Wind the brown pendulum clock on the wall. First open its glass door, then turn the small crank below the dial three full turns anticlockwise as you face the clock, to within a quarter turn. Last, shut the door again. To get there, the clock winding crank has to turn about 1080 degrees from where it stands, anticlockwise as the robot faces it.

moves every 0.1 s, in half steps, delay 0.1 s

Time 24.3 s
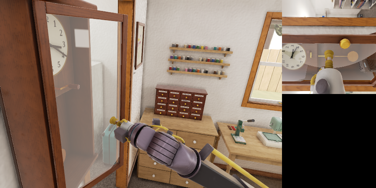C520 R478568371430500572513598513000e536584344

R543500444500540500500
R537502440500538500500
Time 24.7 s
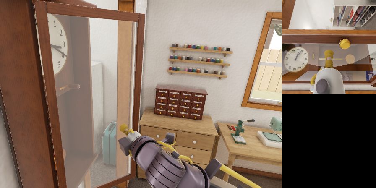C520 R487568361453500588516598509000e534584326

R521502429500540500500
R515502429500536500500
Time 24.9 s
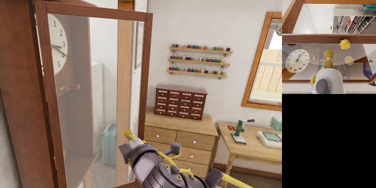C520 R490568354467500594518598506000e531583317

R510502432500534500500
R505502438500530500500
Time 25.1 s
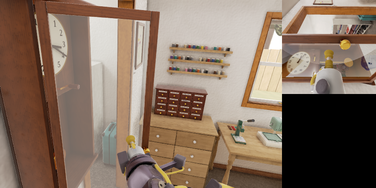C520 R493568348480500598518598504000e527583308

R501502448502526499500
R498502462502518499500
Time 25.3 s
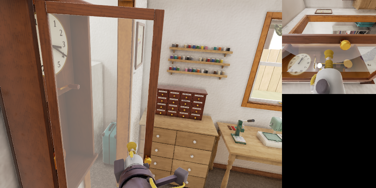C520 R494568341492500600519598501000e522582301

R498500473500512500530
hold
